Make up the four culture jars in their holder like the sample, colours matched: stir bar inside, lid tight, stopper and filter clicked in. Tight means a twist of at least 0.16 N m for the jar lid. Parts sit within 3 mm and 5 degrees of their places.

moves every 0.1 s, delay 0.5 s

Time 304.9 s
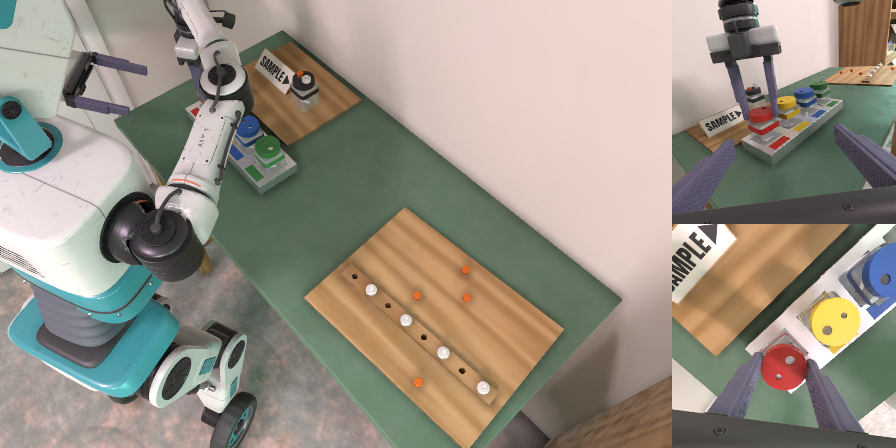C558 R423730494500600500473500404056e453666425 L383721485597521490490500400128e265681443

R500500500500537500500
R500500500500537499500
R500500500500537499500
R500500500500537500500
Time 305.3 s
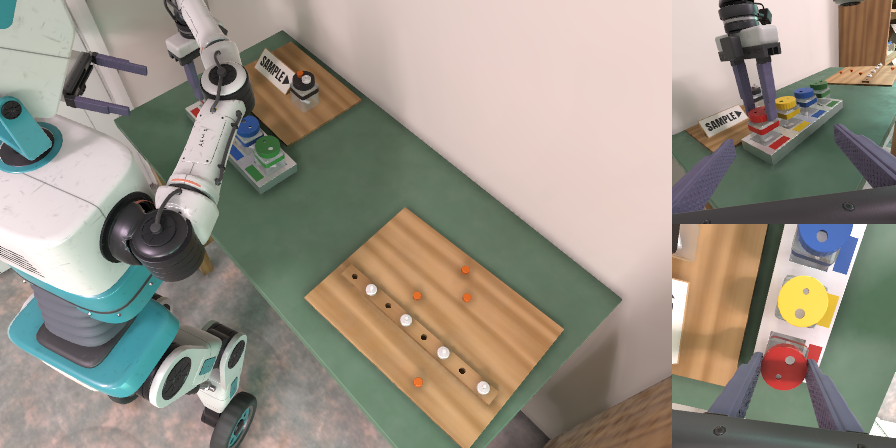C558 R423730494500600500426500432056e454665425 L383721485597521490490500400128e265681443

R501500500500537500500
R500500500500537500500
R501500500500537500500
R501500500500537500500
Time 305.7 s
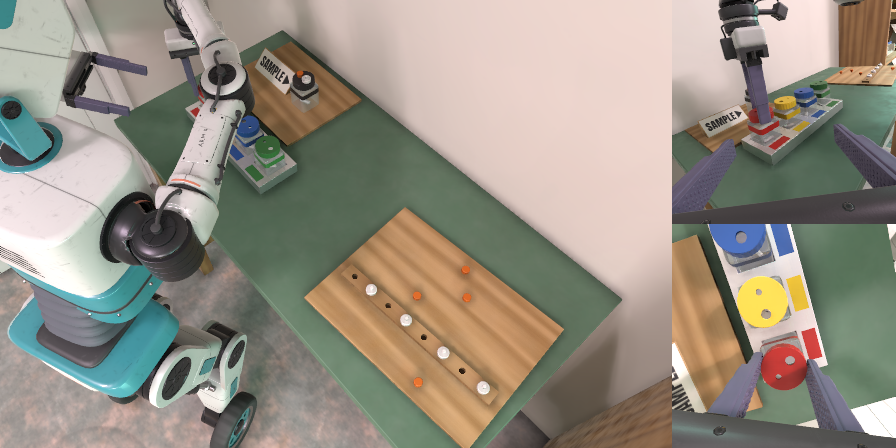C558 R423730494500600500402500482056e453665425 L383721485597521490490500400128e265681443

R501500500500537500500
R501500500499537499500
R501500500499537499500
R500500499500537499500
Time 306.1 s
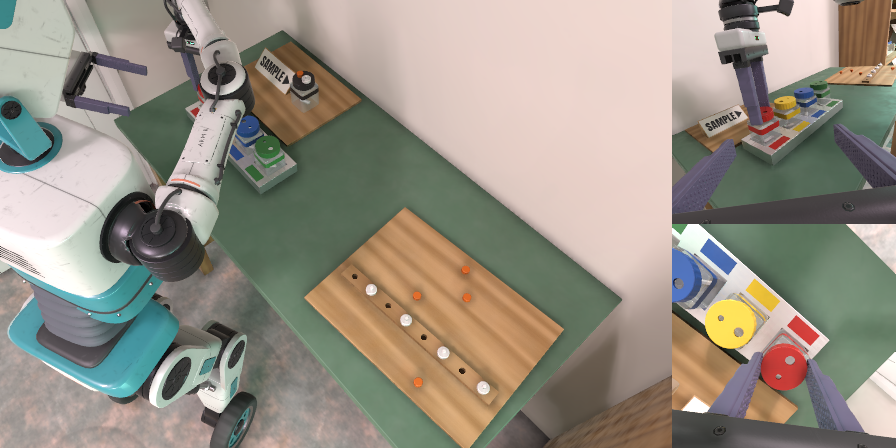C558 R423730494500600500407500537056e453665425 L383721485597521490490500400128e265681443

R500500499500537500500
R501499500500537500500
R501500500500537500500
R501500500500536499500
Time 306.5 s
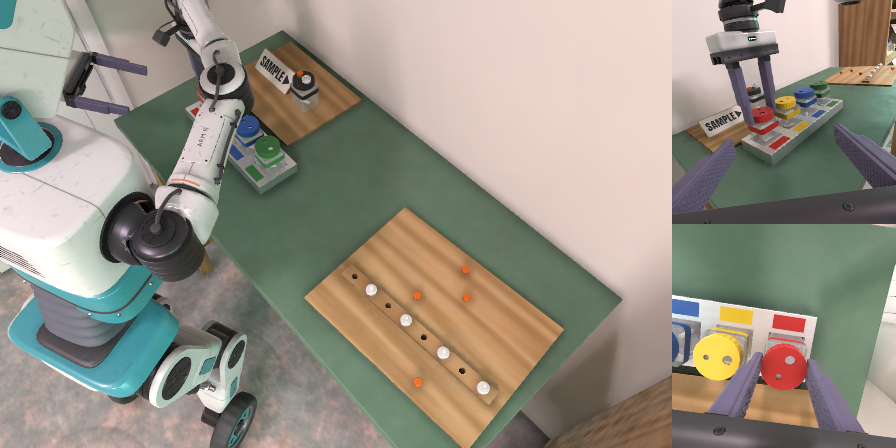C558 R424730494500600500441500581056e453665425 L383721485597521490490500400128e265681443

R501500500499534499500
R501500500499530500500
R500500500500523500500
R500500500500516500500
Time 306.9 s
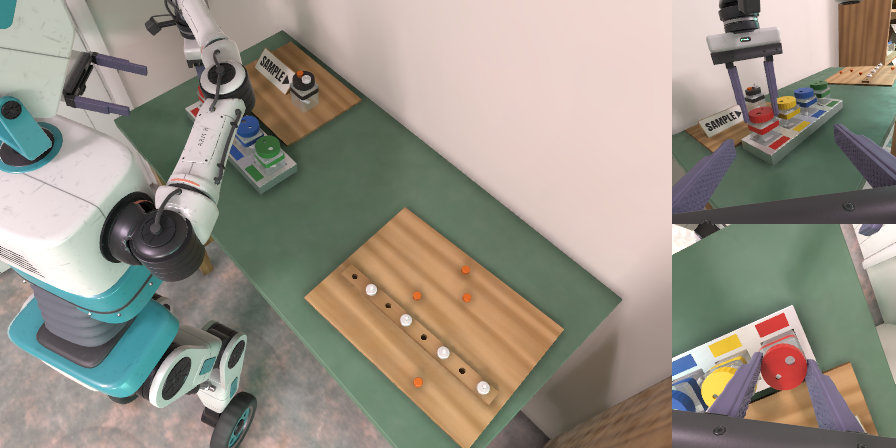C558 R424730494500600500493500600056e454665425 L383721485597521490490500400128e265681443

R500500500500508500500
hold
R500500500500502500500
hold
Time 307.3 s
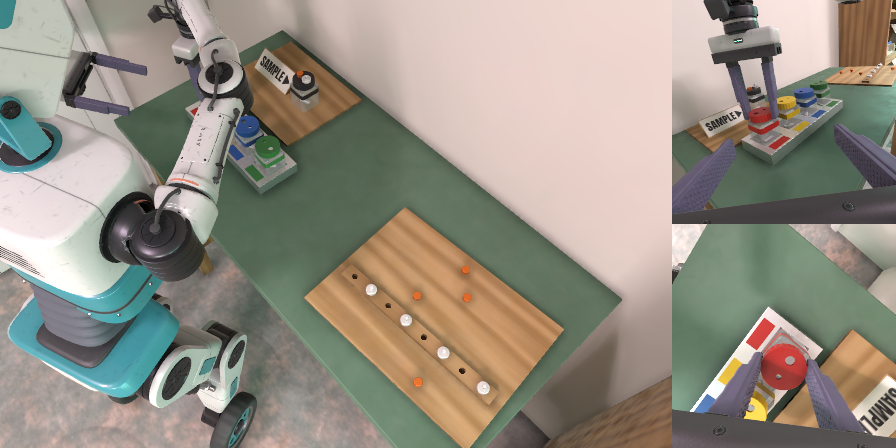C558 R424730494500600500539500592056e453665425 L383721485597521490490500400128e265681443

R500500500500502500515
R500500500500502500512
hold
hold
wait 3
